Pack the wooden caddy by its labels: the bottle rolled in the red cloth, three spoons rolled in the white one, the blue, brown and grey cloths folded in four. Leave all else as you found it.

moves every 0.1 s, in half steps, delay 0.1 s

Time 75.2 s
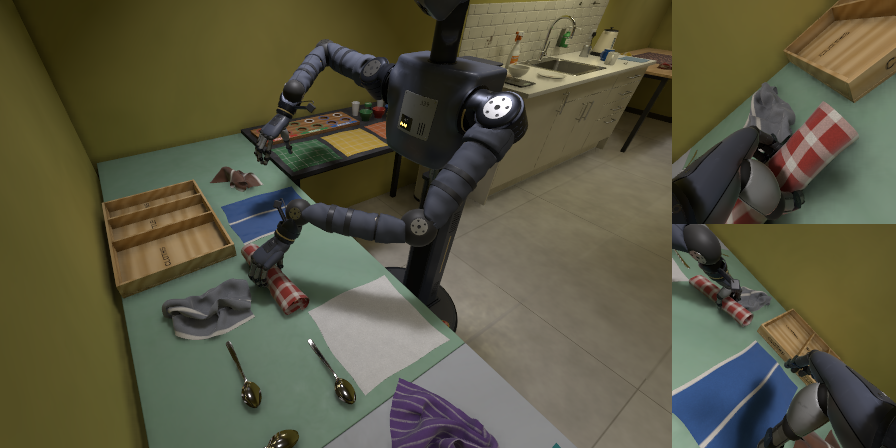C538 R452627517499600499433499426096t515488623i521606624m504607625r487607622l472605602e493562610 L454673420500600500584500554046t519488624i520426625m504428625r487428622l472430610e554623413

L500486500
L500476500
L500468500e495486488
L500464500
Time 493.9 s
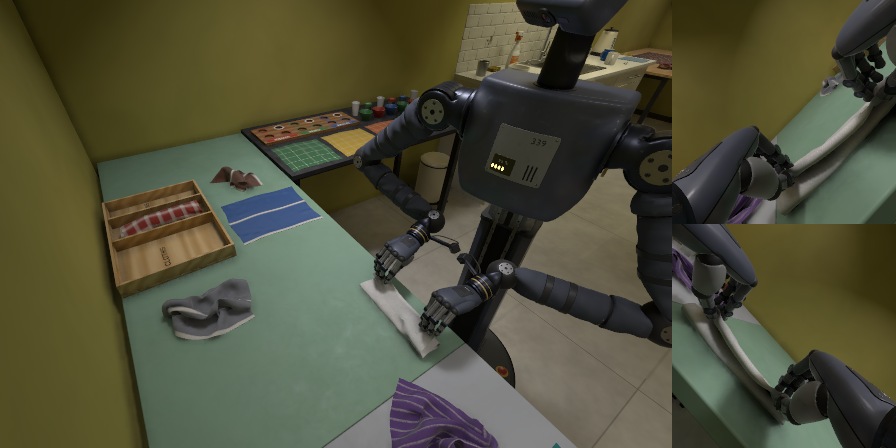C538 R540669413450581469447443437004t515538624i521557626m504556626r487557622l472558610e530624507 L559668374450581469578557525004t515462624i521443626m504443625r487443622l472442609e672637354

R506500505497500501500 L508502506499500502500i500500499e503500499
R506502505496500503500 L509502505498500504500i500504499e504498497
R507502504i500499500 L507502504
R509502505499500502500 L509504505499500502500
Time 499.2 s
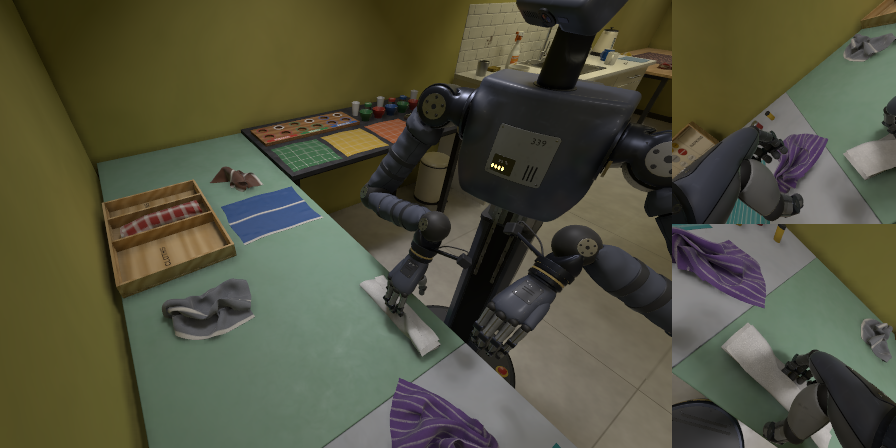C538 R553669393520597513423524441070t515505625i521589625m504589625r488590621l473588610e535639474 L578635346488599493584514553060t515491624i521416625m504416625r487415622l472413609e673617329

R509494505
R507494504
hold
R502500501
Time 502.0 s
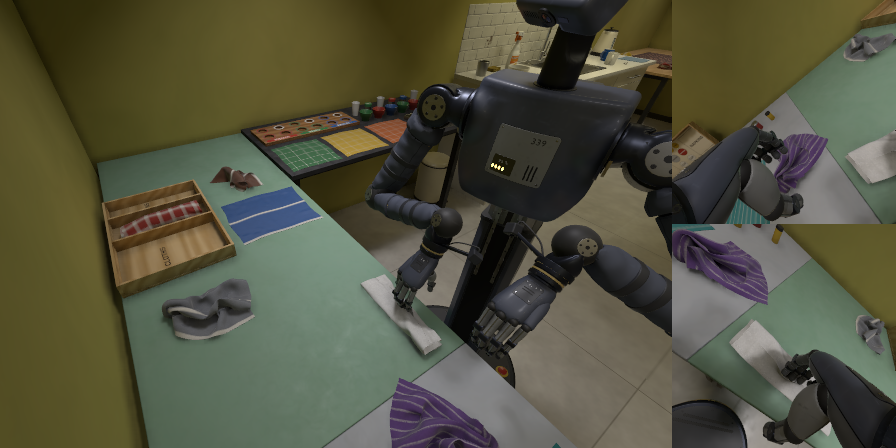C538 R559669396518598511420521444070t515505625i521589625m504589625r488590621l473588610e538641476 L578635346488599493584514553060t515491624i521416625m504416625r487415622l472413609e673617329

R505504503
R505504503
R505504503502500501500
R504506502
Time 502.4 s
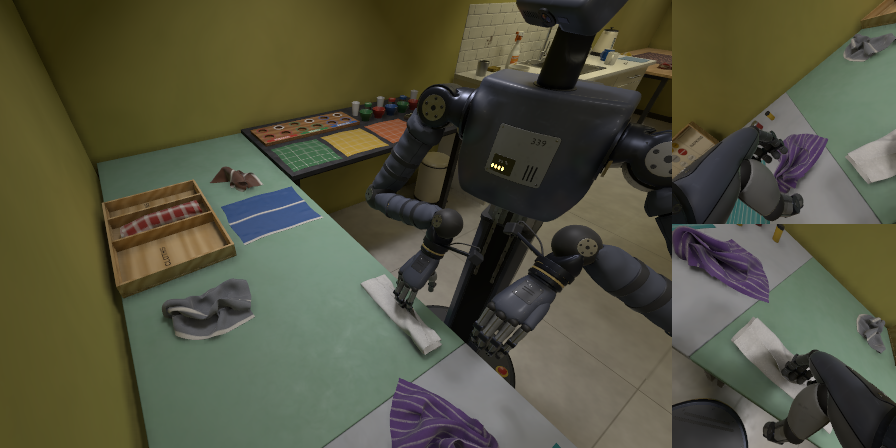C538 R560670397518598511420521444070t515505625i521589625m504589625r488590621l473588610e539641477 L578635346488599493584514553060t515491624i521416625m504416625r487415622l472413609e673617329

R504504502
R504504502
R504504502
R504506505
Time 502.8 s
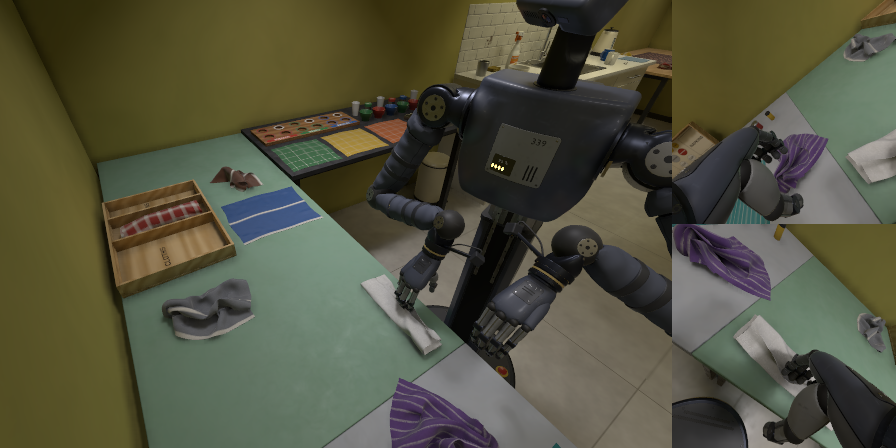C538 R561671397517598511420521444070t515505625i521589625m504589625r488590621l473588610e540641477 L578635346488599493584514553060t515491624i521416625m504416625r487415622l472413609e673617329

R504506505
R504504502
R504504502
R505506503
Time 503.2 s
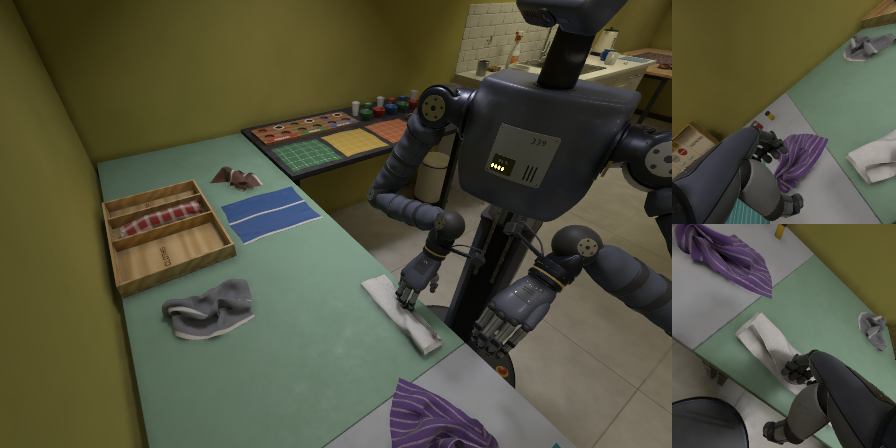C538 R562672398517598511420521444070t515505625i521589625m504589625r488590621l473588610e540641478 L578635346488599493584514553060t515491624i521416625m504416625r487415622l472413609e673617329

R504506505
R503504504
R504502502
R502502501
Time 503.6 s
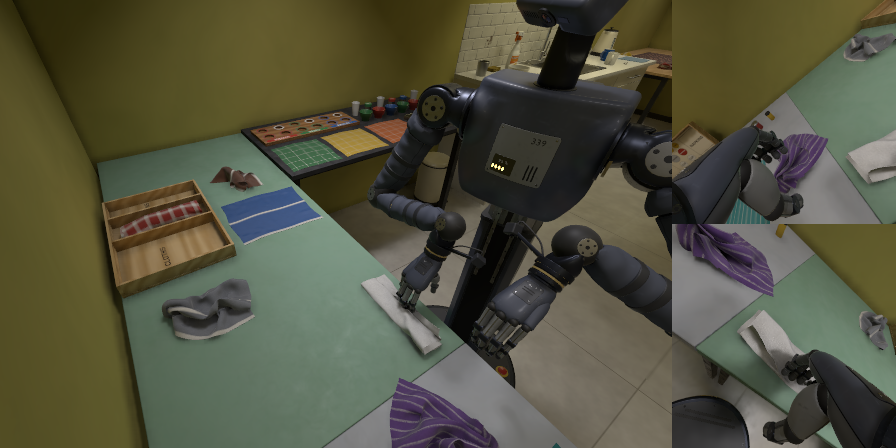C538 R563673399517598511420521444070t515505625i521589625m504589625r488590621l473588610e541641478 L578635346488599493584514553060t515491624i521416625m504416625r487415622l472413609e673617329

hold
hold
hold
hold
R502498501
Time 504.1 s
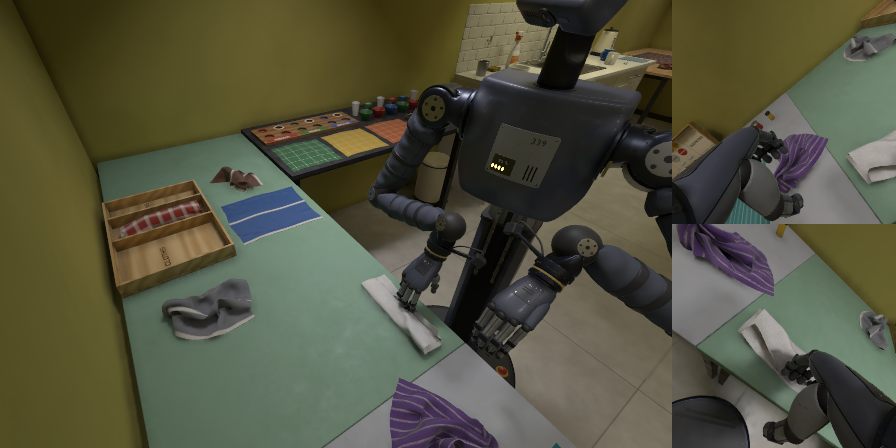C538 R563673399517598511420521444070t515505625i521589625m504589625r488590621l473588610e541641478 L578635346488599493584514553060t515491624i521416625m504416625r487415622l472413609e673617329

R505498503
R511498506
R511498508
R511498508
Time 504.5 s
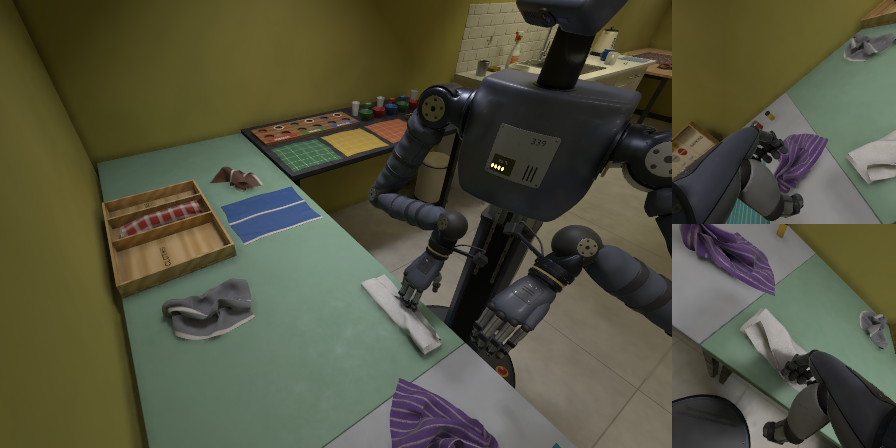C538 R564673400517598511420521444070t515505625i521589625m504589625r488590621l473588610e542642479 L578635346488599493584514553060t515491624i521416625m504416625r487415622l472413609e673617329

R511500508
R514500507497498501500
R514502507496498503500
R511502508497500505500
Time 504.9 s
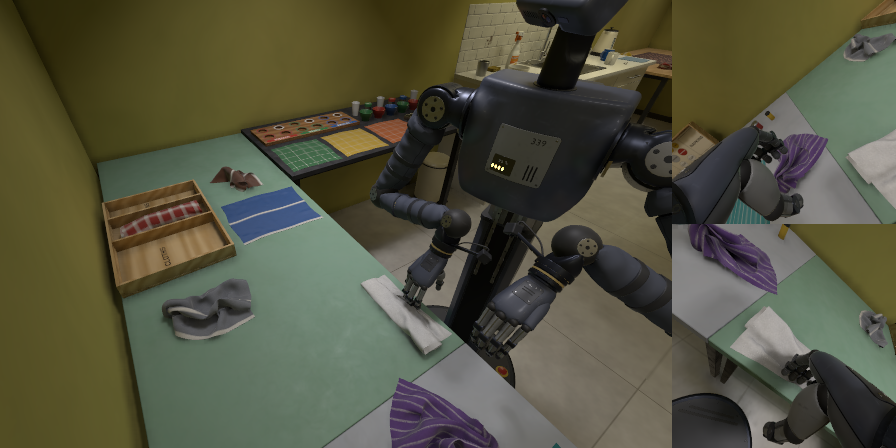C538 R567673401516598510420519443070t515505625i521589625m504589625r488590621l473588610e543642481 L578635346488599493584514553060t515491624i521416625m504416625r487415622l472413609e673617329

R511502508497500505500
R514502507498500504500
R513502509498500504500
R511502508497500505500
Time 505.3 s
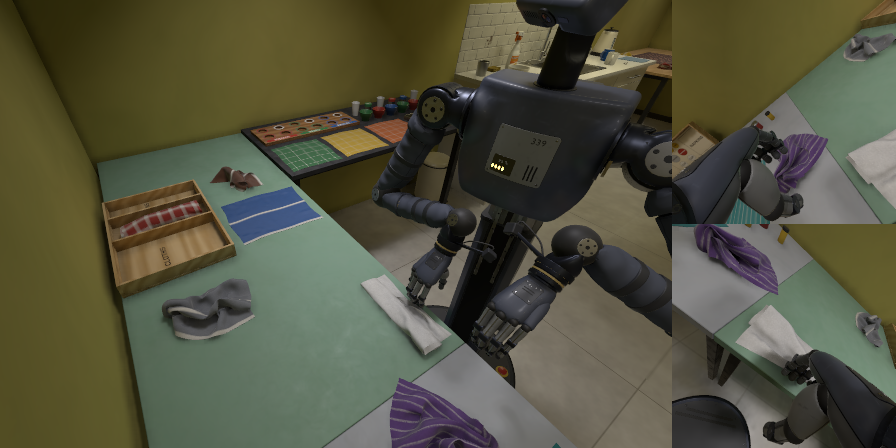C538 R570674403513599508420515443070t515505625i521589625m504589625r488590621l473588610e545642482 L578635346488599493584514553060t515491624i521416625m504416625r487415622l472413609e673617329

R511502508497500505500
R512504506498500504500
R511502506498500504500
R506502505
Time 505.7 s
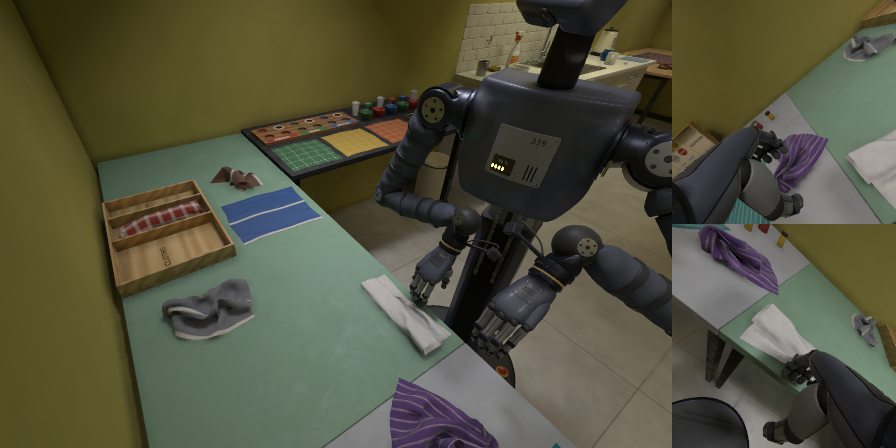C538 R572674405509599506419511442070t515504625i521589625m504589625r488590621l473588610e547642483 L578635346488599493584514553060t515491624i521416625m504416625r487415622l472413609e673617329

R504500505
hold
hold
hold
R495492497497496501500
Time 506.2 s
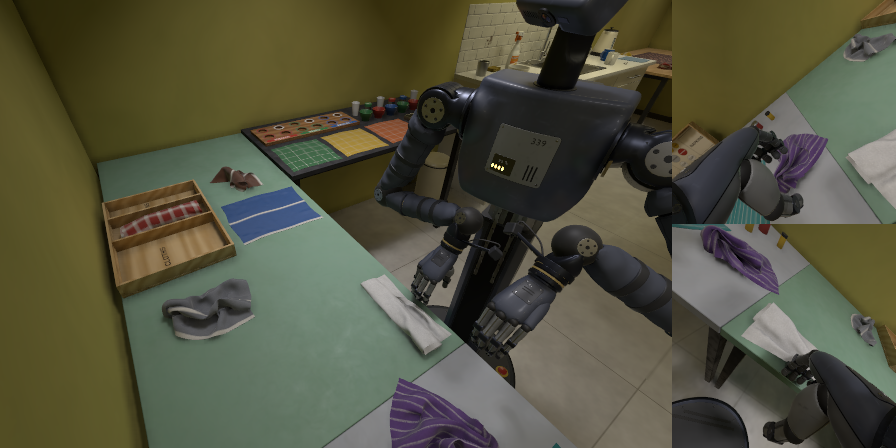C538 R573674405509599506419511442070t515505625i521589625m504589625r488590621l473588610e547642484 L578635346488599493584514553060t515491624i521416625m504416625r487415622l472413609e673617329

R489482494496488503500
R482472491496482503500e464488495
R478468486496478500500e456484493
R473472483497474501500e453482496
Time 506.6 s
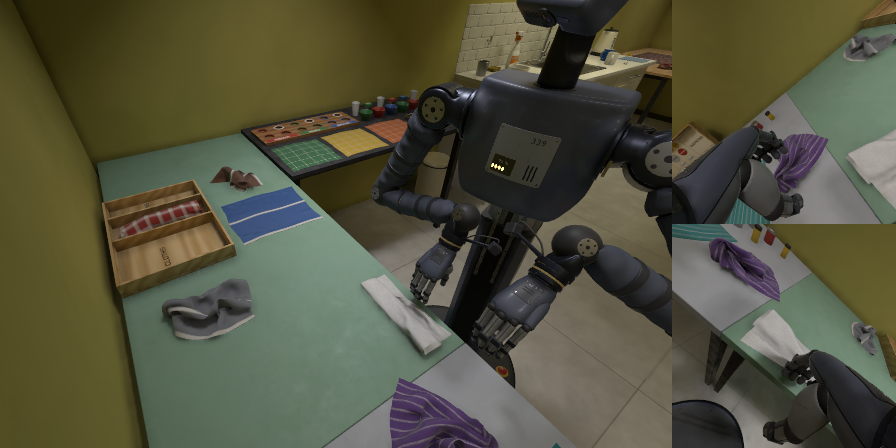C538 R570669403507600504425508434070t515505625i521589625m504589625r488590621l473588610e540640483 L578635346488599493584514553060t515491624i521416625m504416625r487415622l472413609e673617329

R468478483499474502500e454482494
R467482481499474502500e454478494
R465484480499474502500
R464488479499476502500
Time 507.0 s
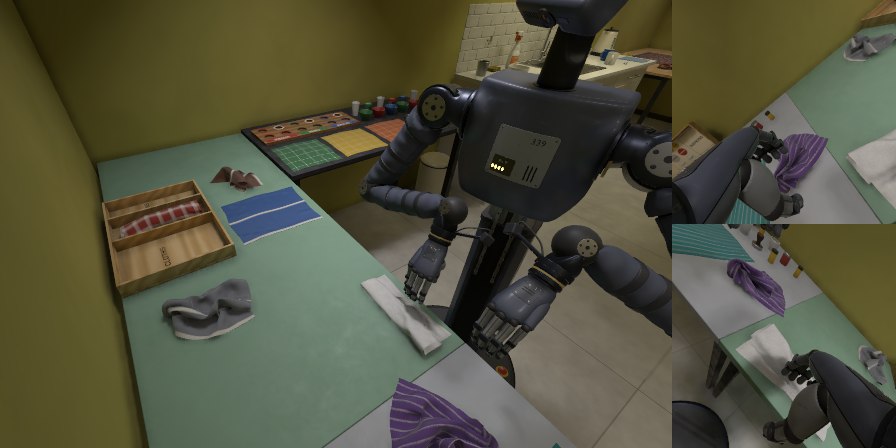C538 R563665399505600505440507420070t515505625i521589625m504589625r488590621l473588610e530635482 L578635346488599493584514553060t515491624i521416625m504416625r487415622l472413609e673617329

R465494480499476502500
R468500483500478500500
R472504485500480500500
R478504486500484500500
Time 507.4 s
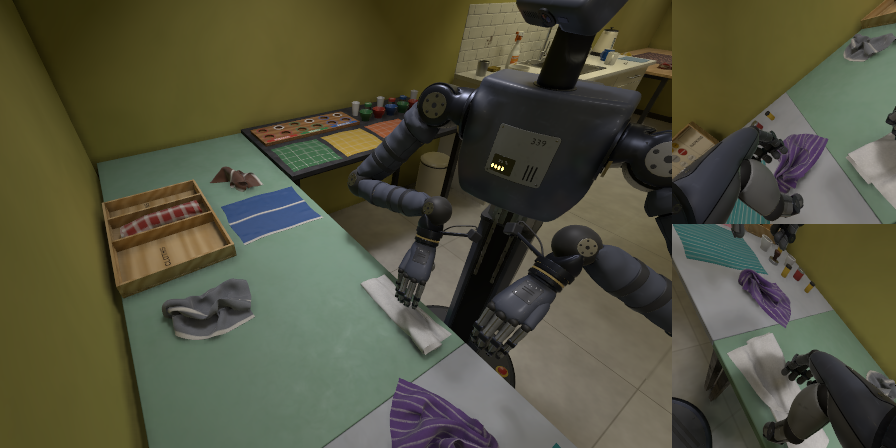C538 R555664395503600506457506410070t515505625i521589625m504589625r488590621l473588610e522630482 L578635346488599493584514553060t515491624i521416625m504416625r487415622l472413609e673617329

R486504493500490500500
R493502496
hold
hold
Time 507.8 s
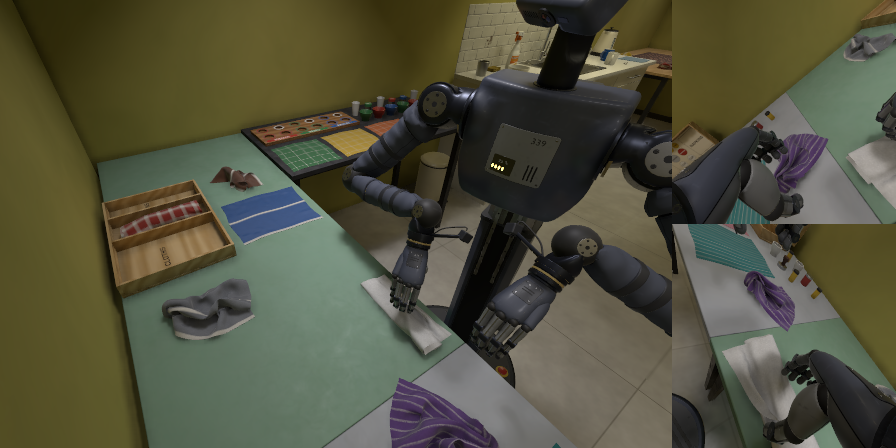C538 R553665394503600506461506408070t515505625i521589625m504589625r488590621l473588610e520628482 L578635346488599493584514553060t515491624i521416625m504416625r487415622l472413609e673617329

hold
Rt516507501i501509499m500504501
Rt544532494i502526493m500518500r499509500l498507498
Rt555557477i504538485m500538496r498529495l495515494
Rt536574460i504540476m501554480r497539488l490527484
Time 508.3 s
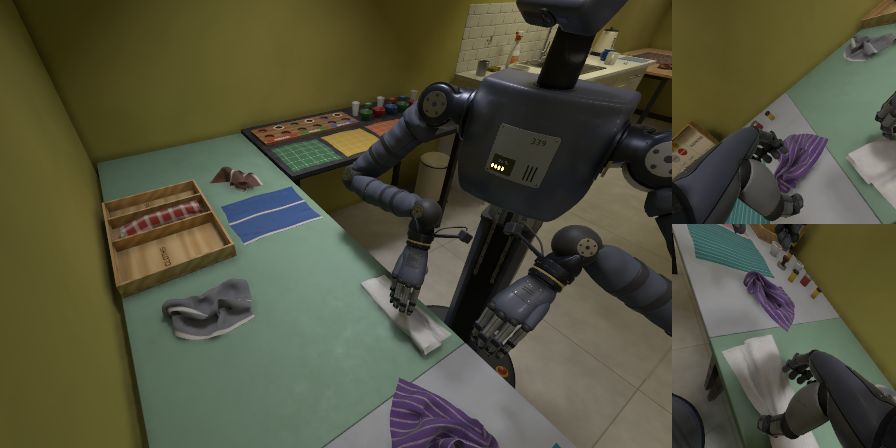C538 R553665394503600506461506408067t547522624i523607622m504601626r487596622l472591609e520628482 L578635346488599493584514553060t515491624i521416625m504416625r487415622l472413609e673617329

Rt499570455i503524483m501543478r496540479l489527479
Rt484545470i501511491m500522483r497525482l492519483
Rt486519487i501506495m500504496r499508493l496509491
Rt493502500i497494506m500495505r500498502l498504495
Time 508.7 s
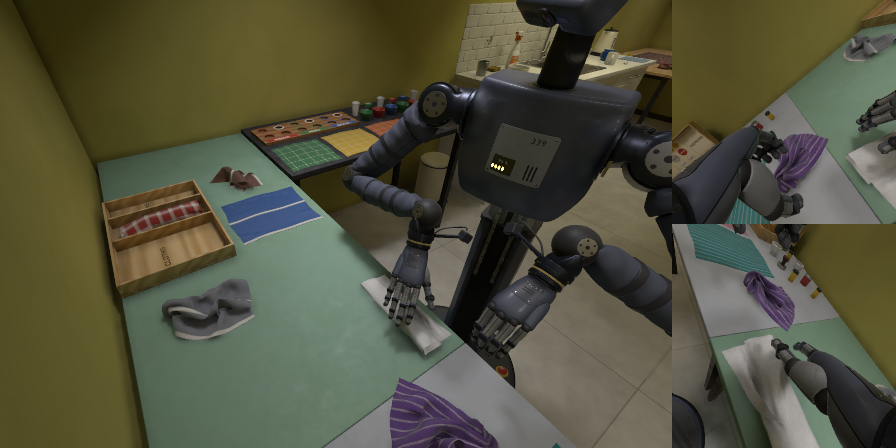C538 R553665394503600506461506408030t562600576i526639602m504651605r483641601l462618591e520628482 L578635346488599493584514553060t515491624i521416625m504416625r487415622l472413609e673617329

Rt496487509i491463524m499455521r501476515l500496503
Rt490473513i490430527m500410505r504427511l505460516
Rt479461508i495421514m502406466r506407474l514427497
Rt468456496i500448502m503443449r505433453l515430465
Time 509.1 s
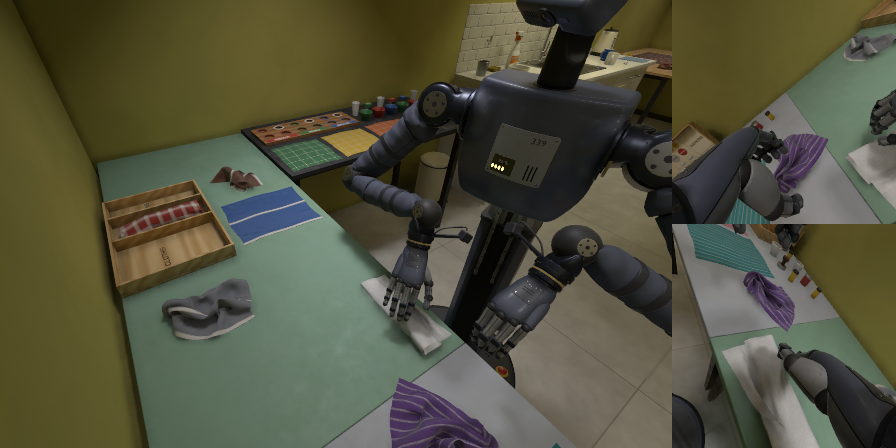C538 R553665394503600506461506408000t547577588i516575629m504561611r487565612l473577605e520628482 L578635346488599493584514553060t515491624i521416625m504416625r487415622l472413609e673617329

Ri502475496r503474458l504462456
Ri500495499r501496483l505492475
Rt495496497i500498499m500500497r501499493l504500494
Rt498498499i500496499m500500499r500500495l502500497
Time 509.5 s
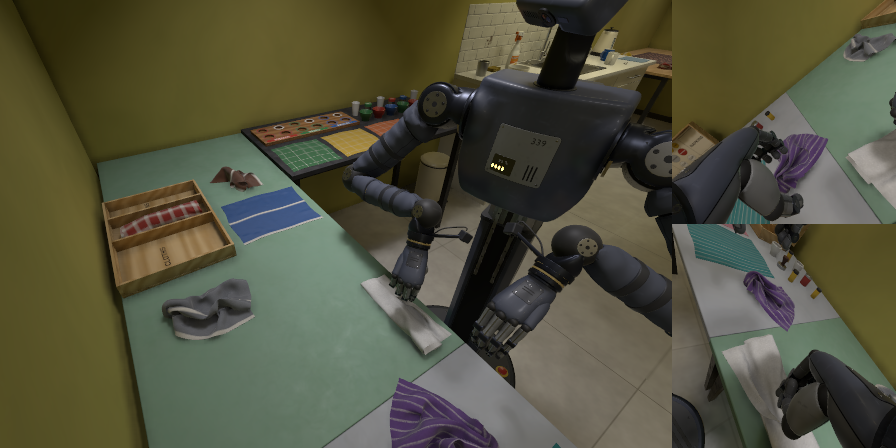C538 R553665394503600506461506408000t523546581i517552626m506544575r490540570l477538563e520628482 L578635346488599493584514553060t515491624i521416625m504416625r487415622l472413609e673617329

R500504500
R498508499503498499500r500500499
R497514501505498498500t499499500l500500499
R496518500506500497500
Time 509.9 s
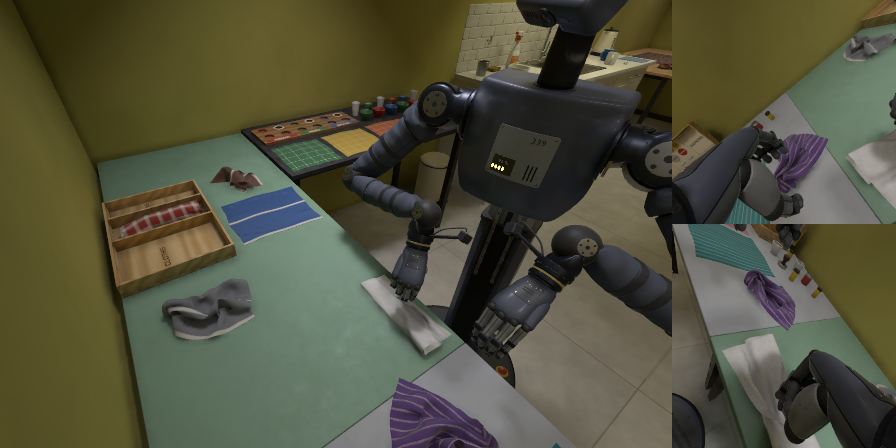C538 R552667394503600508461509408000t521545580i517548625m506544575r490540566l478538560e520628482 L578635346488599493584514553060t515491624i521416625m504416625r487415622l472413609e673617329

R497520501506500497500
R497518501505500498500
R499518502
R499520502503500499500
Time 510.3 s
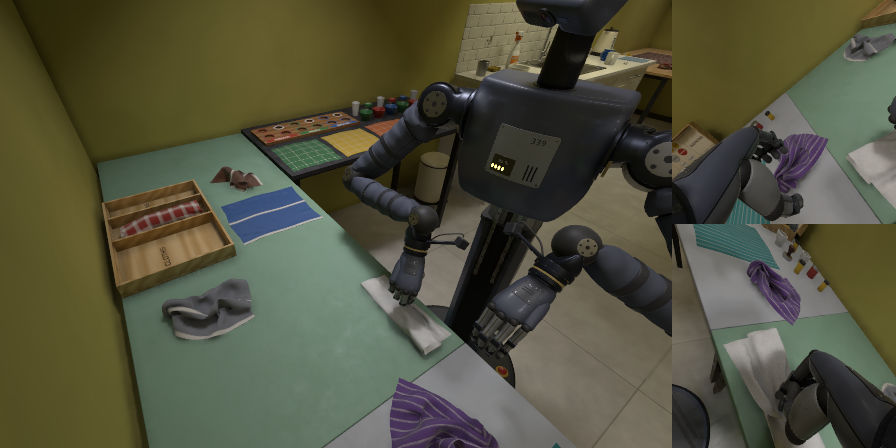C538 R552670394505599512461513409000t521544580i517548625m506544575r490540566l478538560e520629482 L578635346488599493584514553060t515491624i521416625m504416625r487415622l472413609e673617329

R498522504
R497520505
R497514510
R498506512
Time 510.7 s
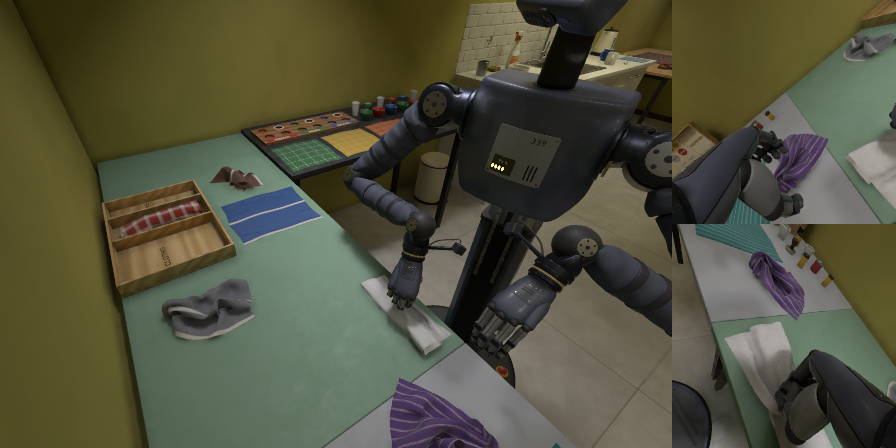C538 R551675395505599513462514409000t521544580i517548625m506544575r490540566l478538560e521628484 L578635346488599493584514553060t515491624i521416625m504416625r487415622l472413609e673617329

R499502515
R497502519
R494500520
R494500520e489484517
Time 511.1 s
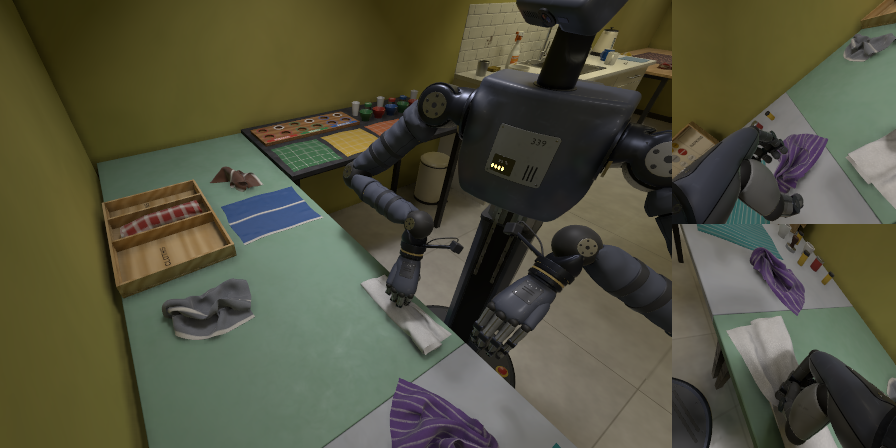C538 R551675399505599513462514409000t521544580i517548625m506544575r490540566l478538560e520627488 L578635346488599493584514553060t515491624i521416625m504416625r487415622l472413609e673617329

R494500520
R494500520
R495500518
R495500518
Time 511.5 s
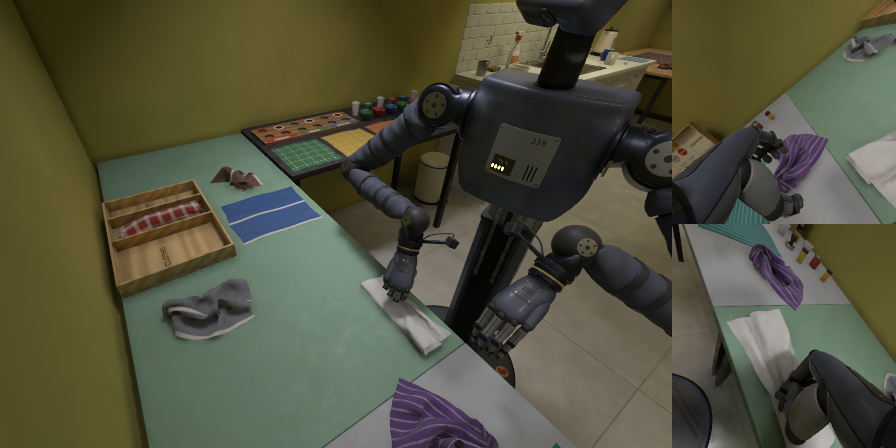C538 R549675403505599512462513409000t521544580i517548625m506544575r490540566l478538560e518623492 L578635346488599493584514553060t515491624i521416625m504416625r487415622l472413609e673617329

R494500520
R494500520
R495500518
R495500513
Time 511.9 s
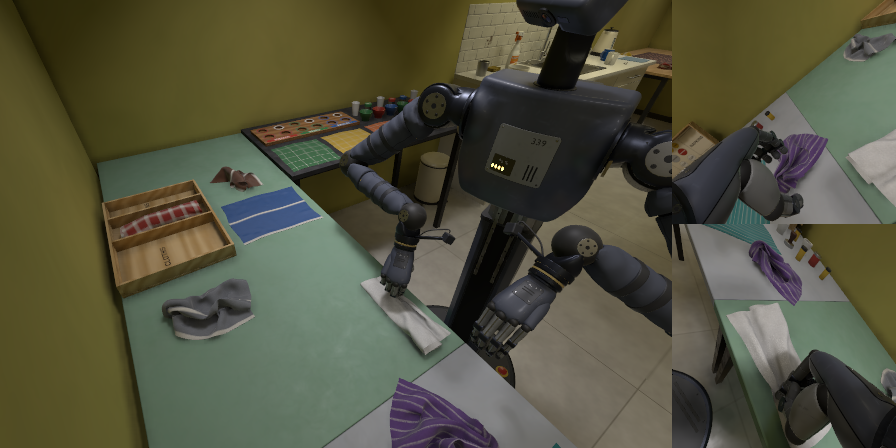C538 R548675407505599512462513409000t521544580i517548625m506544575r490540566l478538560e517621496 L578635346488599493584514553060t515491624i521416625m504416625r487415622l472413609e673617329

R497500510
R498500508
hold
hold
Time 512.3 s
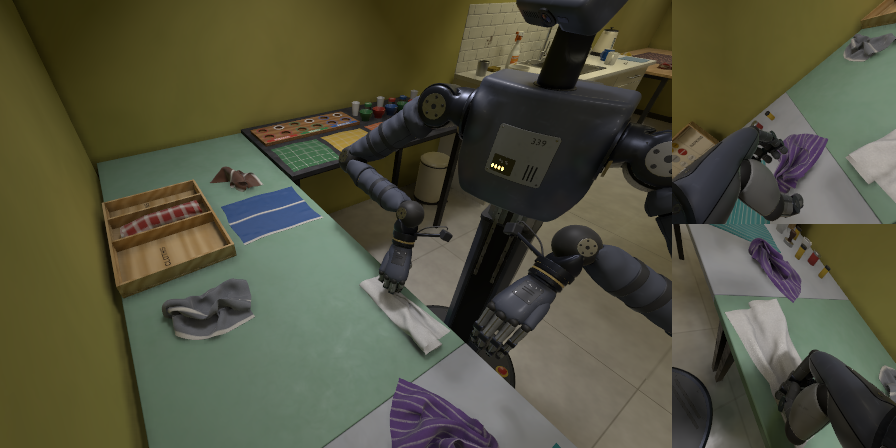C538 R548675409505599513462514409000t521544580i517548625m506544575r490540566l478538560e517619498 L578635346488599493584514553060t515491624i521416625m504416625r487415622l472413609e673617329

hold
R502492501
R500486504500504500500
R496482507501508498500
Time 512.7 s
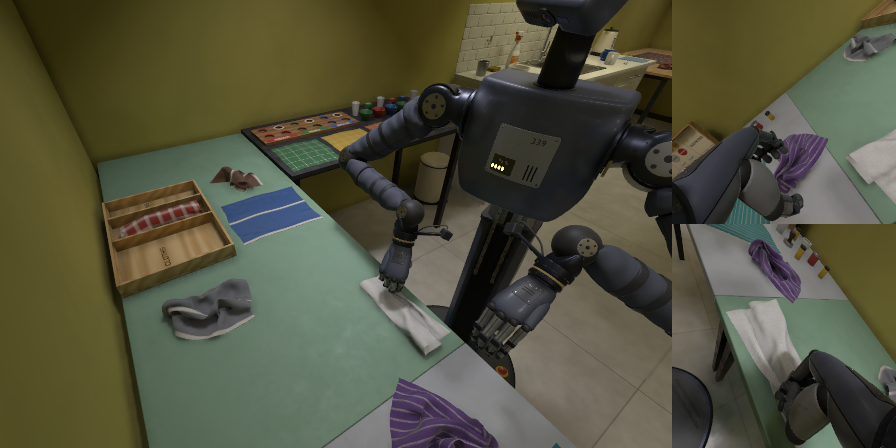C538 R548674409505599512461514409000t521544580i517548625m506544575r490540566l478538560e517619498 L578635346488599493584514553060t515491624i521416625m504416625r487415622l472413609e673617329

R491482509501508498500
R483484511500510500500
R476488515502510501500
R474492516500510500500
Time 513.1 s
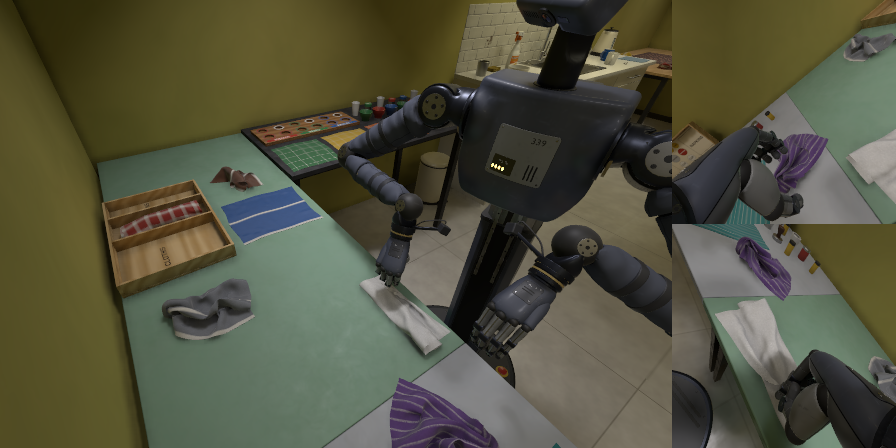C538 R544670412507599513453514413000t521544580i517548625m506544575r490540566l478538560e515616500 L578635346488599493584514553060t515491624i521416625m504416625r487415622l472413609e673617329

R476498517500510500500
R479502514500508500500
R482504513500508500500
R486504510
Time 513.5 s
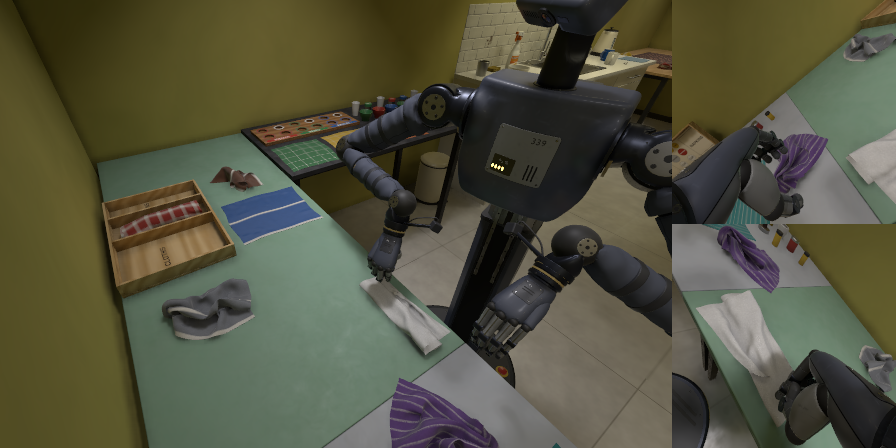C538 R540670415508599512448514416000t521544580i517548625m506544575r490540566l478538560e514612504 L578635346488599493584514553060t515491624i521416625m504416625r487415622l472413609e673617329

R490504506500504500500
R495502502
hold
R500500500
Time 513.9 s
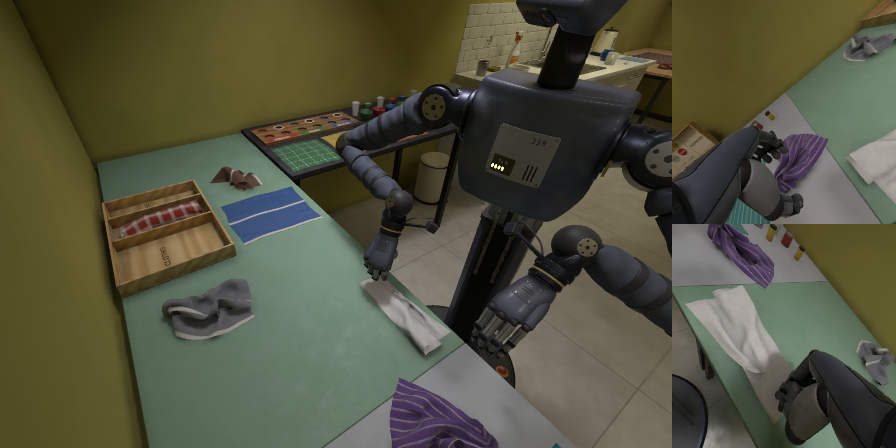C538 R538671416508599512447514417000t521544580i517548625m506544575r490540566l478538560e514611505 L578635346488599493584514553060t515491624i521416625m504416625r487415622l472413609e673617329

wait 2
R500504500
R499510502
R501512503501500503500
R501512503
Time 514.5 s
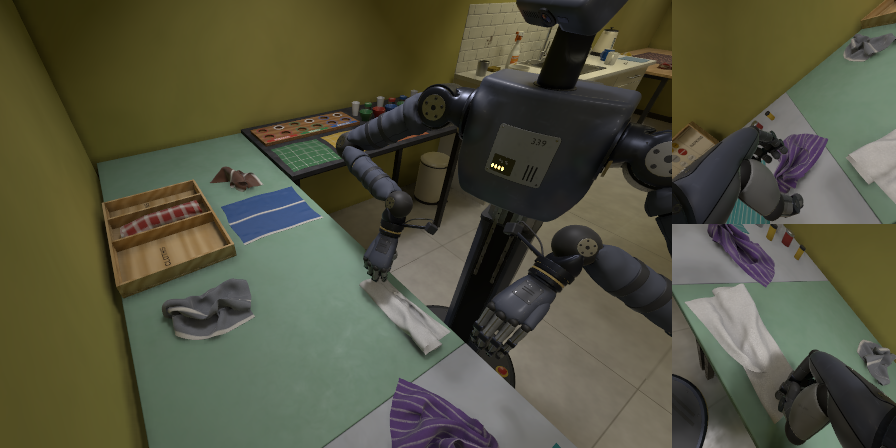C538 R538673416507599512447514417000t521544580i517548625m506544575r490540566l478538560e515612505 L578635346488599493584514553060t515491624i521416625m504416625r487415622l472413609e673617329

R500512500
R500510500
hold
hold
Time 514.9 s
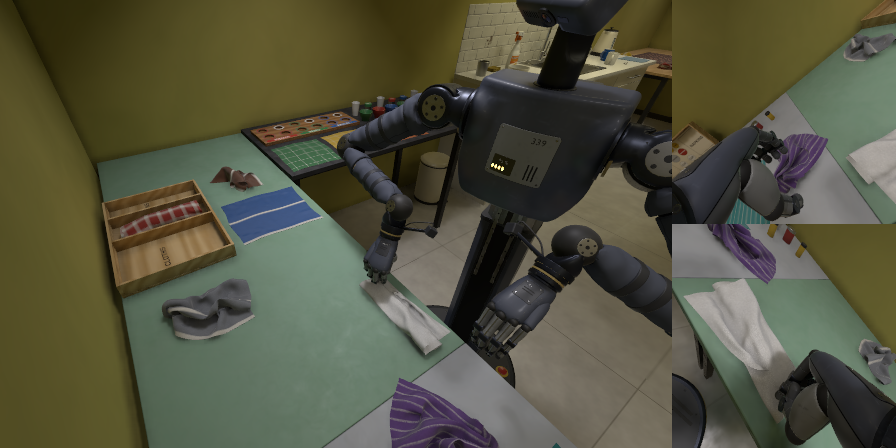C538 R538675416507599512447514417000t521544580i517548625m506544575r490540566l478538560e515613505 L578635346488599493584514553060t515491624i521416625m504416625r487415622l472413609e673617329

R500500500
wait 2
R500502500
hold
R500502500
R500504500
hold
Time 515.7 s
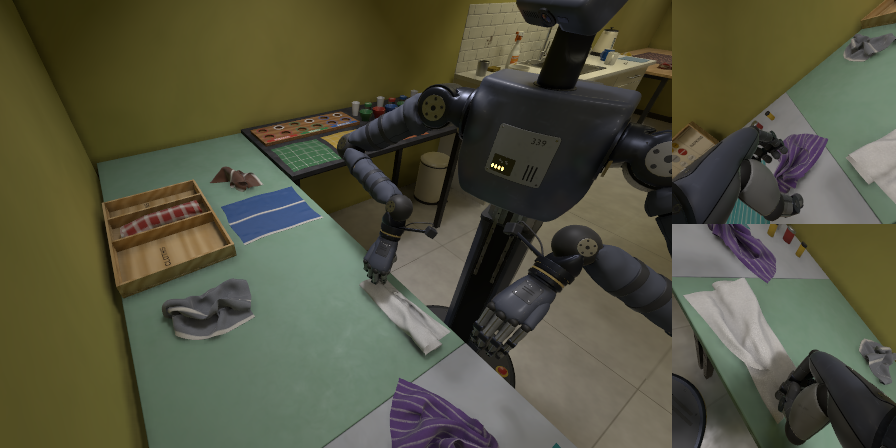C538 R538675416507599512446514417000t521544580i517548625m506544575r490540566l478538560e516613505 L578635346488599493584514553060t515491624i521416625m504416625r487415622l472413609e673617329

R502502501
R500502500
R500504500
hold
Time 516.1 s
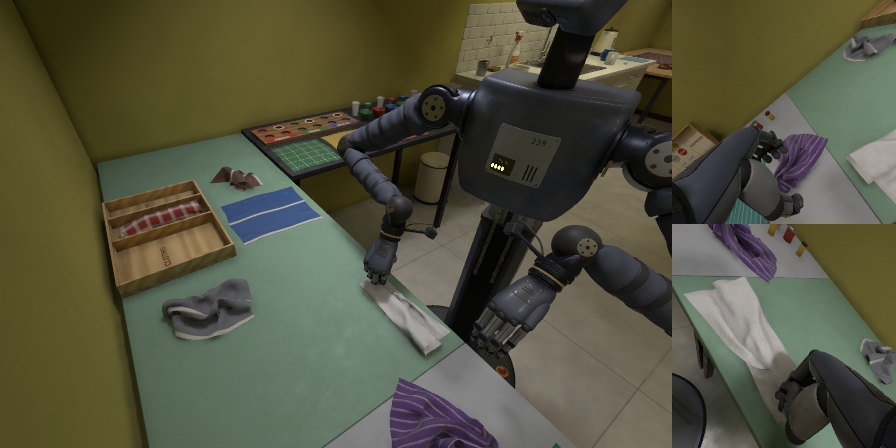C538 R538676416507599512446514417000t521544580i517548625m506544575r490540566l478538560e516613505 L578635346488599493584514553060t515491624i521416625m504416625r487415622l472413609e673617329

hold
hold
R502500501
R505502503
R507502504
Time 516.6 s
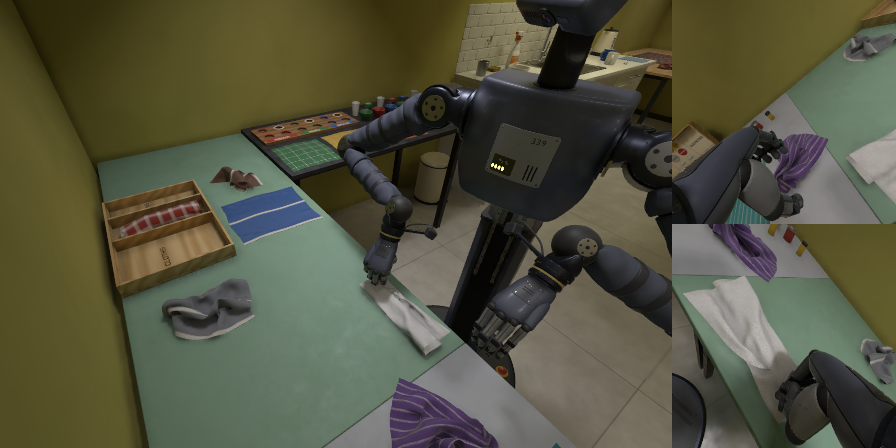C538 R538676416507599512446514417000t521544580i517548624m506544575r490540566l478538560e516613505 L578635346488599493584514553060t515491624i521416625m504416625r487415622l472413609e673617329

R508502506i500501500
R508502506
R508502506
R507502504
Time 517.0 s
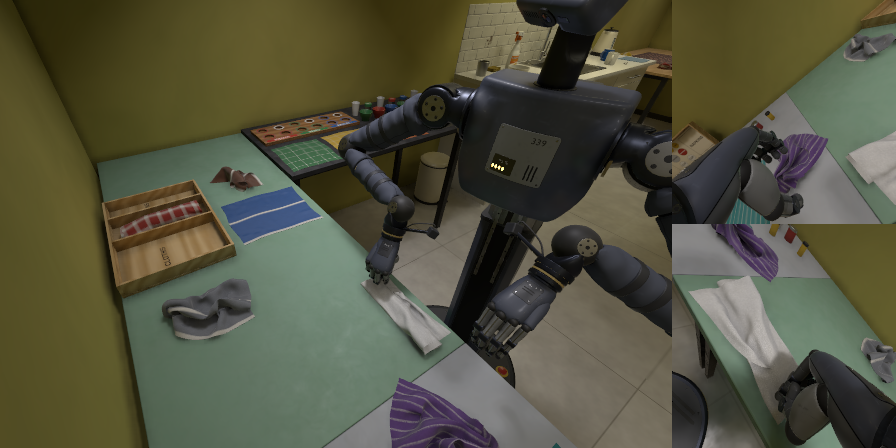C538 R540676418507599512447514417000t521544580i518546624m506544575r490540566l478538560e517613506 L578635346488599493584514553060t515491624i521416625m504416625r487415622l472413609e673617329

R507500504
R508500506
R508502506
R509500505i499504501
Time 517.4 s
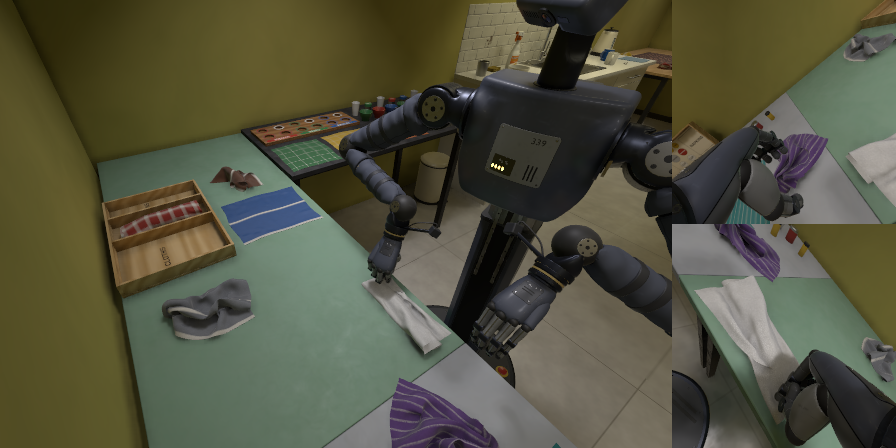C538 R542676419507599512447514417000t521544580i518545624m506544575r490540566l478538560e517613507 L578635346488599493584514553060t515491624i521416625m504416625r487415622l472413609e673617329

R509500505
R507502504
R506502505i499505502
R506502505
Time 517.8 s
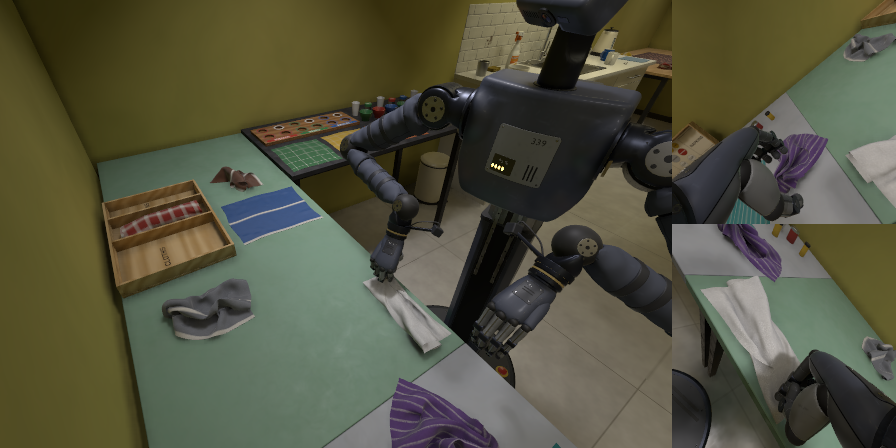C538 R543676419507599512446514417000t521544580i518546624m506544575r490540566l478538560e518614507 L578635346488599493584514553060t515491624i521416625m504416625r487415622l472413609e673617329

Ri499505502
hold
hold
R500488500
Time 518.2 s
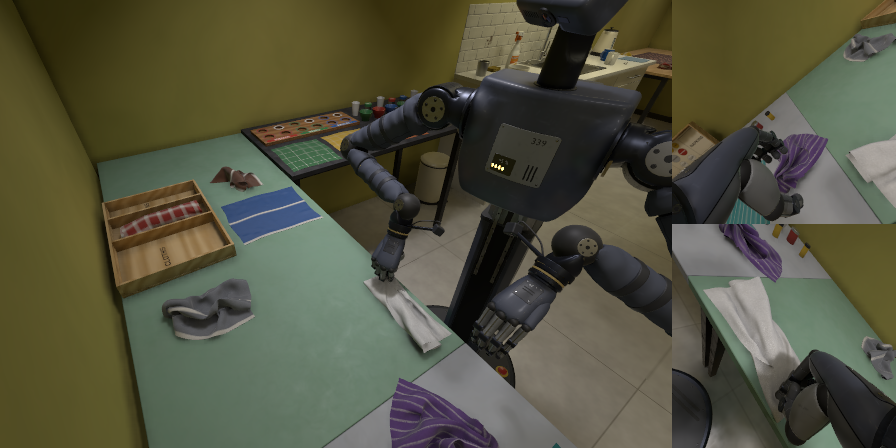C538 R544676420507599512446514417000t521544580i517549625m506544575r490540566l478538560e518614507 L578635346488599493584514553060t515491624i521416625m504416625r487415622l472413609e673617329

R501476498498502499500i500502500
R501466489496512500500i500499500
R500460478494520499500i500497499
R504462462491524500500i501496499
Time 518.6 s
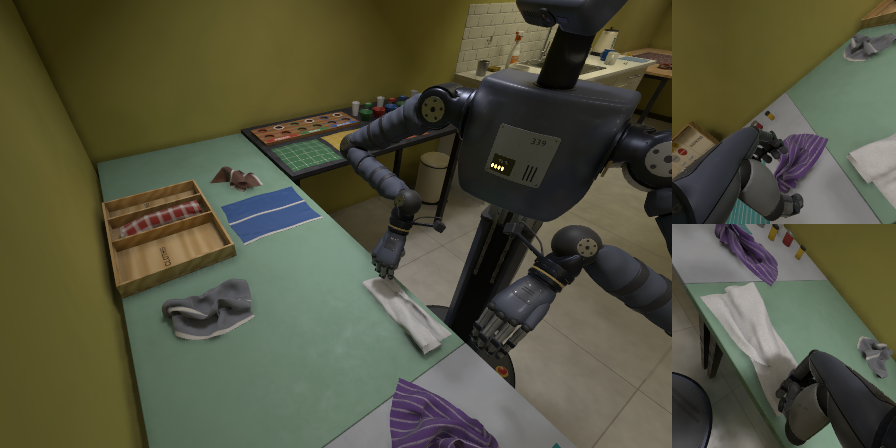C538 R544670418508599509441512420000t521544580i517550625m506544575r490540566l478538560e519615506 L578635346488599493584514553060t515491624i521416625m504416625r487415622l472413609e673617329

R507468447488526501500i500498500
R508472446489528499500
R511474449489528499500
R513476450488526501500
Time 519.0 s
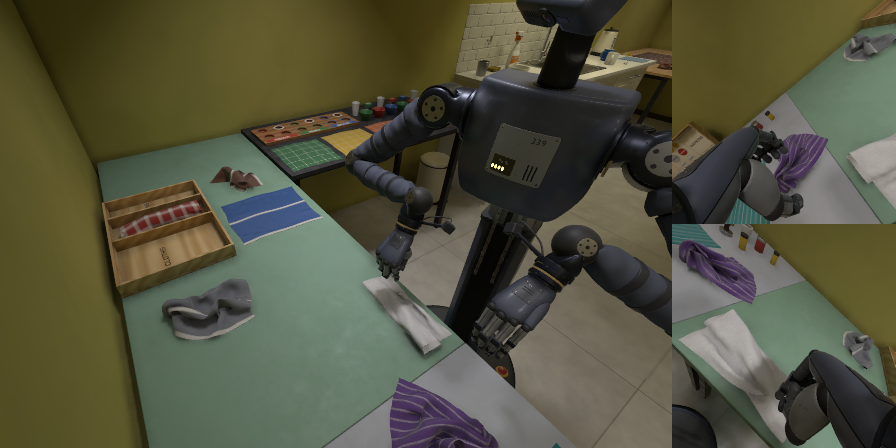C538 R546663407510600499426507433000t521544580i517547624m506544575r490540566l478538560e525628495 L578635346488599493584514553060t515491624i521416625m504416625r487415622l472413609e673617329

R514480451488526501500e533544441
R514484456491524500500
R513488462491520500500
R511492470493514501500
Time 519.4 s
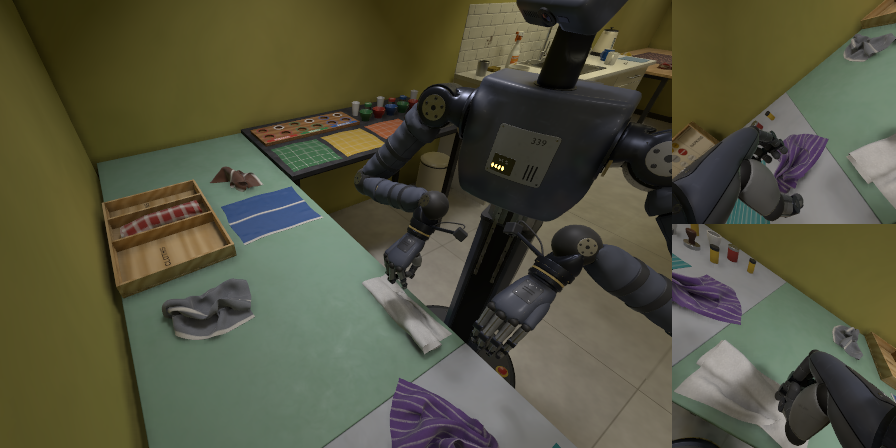C538 R549659396509599490415502447000t521544580i517546624m506544575r490540566l478538560e533636483 L578635346488599493584514553060t515491624i521416625m504416625r487415622l472413609e673617329

R508496480496510500500
R506498489
hold
hold
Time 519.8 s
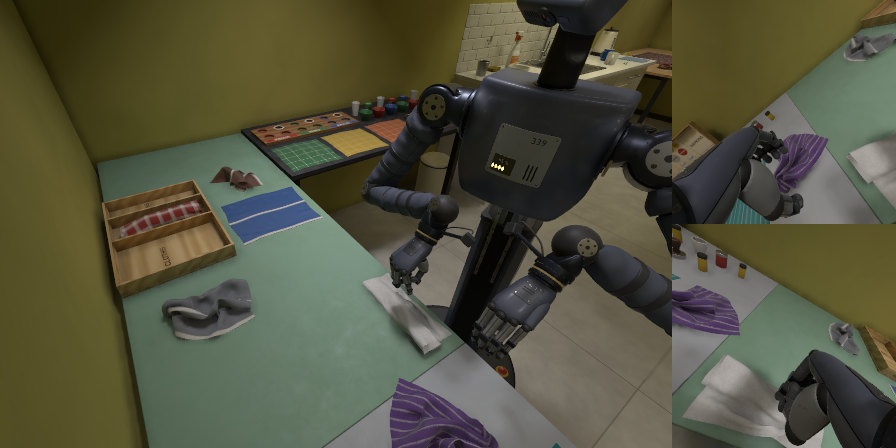C538 R550658392508599486412501453000t521544580i517546624m506544575r490540566l478538560e535638480 L578635346488599493584514553060t515491624i521416625m504416625r487415622l472413609e673617329

hold
Rt500500502i499504501
Rt499499517i498519504m499501511r500499505l500500501
Rt497482538i499533505m498509532r499501524l501497514
Rt495454540i501549501m498537546r498527550l498511538
